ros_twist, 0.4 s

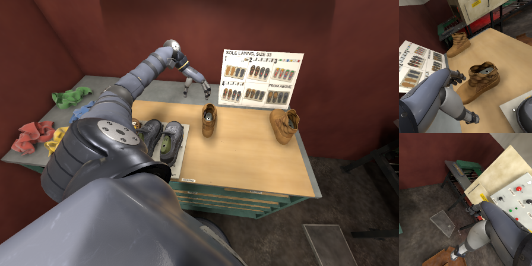R 423 -421 364, 0 0 -100, 91 -42 0, 96, tips 15 -12 123, 21 106 124, 4 106 125, -13 107 122, -28 104 102. L 502 470 167, -15 -13 -98, -62 79 0, 90, tips 15 6 124, 21 -99 125, 4 -100 126, -12 -100 122, -28 -99 105. Base. Head 45 53. Camera 103 52 642, 42 42 -80, 70 -71 0

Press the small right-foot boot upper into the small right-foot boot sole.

right_twist: {linear: {x: 0.000, y: 0.000, z: 0.000}, angular: {x: 0.00, y: 0.00, z: 0.00}}
right_gripper: {position: 0.096}
right_thumb: {thumb_x: 0.000, thumb_y: 0.000, thumb_z: 0.000}
right_index: {index_x: 0.000, index_y: 0.000, index_z: 0.000}
right_middle: {middle_x: 0.000, middle_y: 0.000, middle_z: 0.000}
right_ring: {ring_x: 0.000, ring_y: 0.000, ring_z: 0.000}
right_little: {little_x: 0.000, little_y: 0.000, little_z: 0.000}
left_twist: {linear: {x: 0.069, y: -0.150, z: -0.008}, angular: {x: 0.00, y: 0.01, z: 0.00}}
left_gripper: {position: 0.092}
left_thumb: {thumb_x: 0.000, thumb_y: 0.003, thumb_z: 0.000}
left_index: {index_x: 0.000, index_y: -0.003, index_z: 0.000}
left_middle: {middle_x: 0.000, middle_y: 0.000, middle_z: 0.000}
left_ring: {ring_x: 0.000, ring_y: 0.000, ring_z: 0.000}
left_little: {little_x: 0.000, little_y: 0.000, little_z: 0.000}
cmd_vel: {linear: {x: 0.000, y: 0.000}, angular: {z: 0.000}}
head: {pan: 0.00, tilt: 0.00}
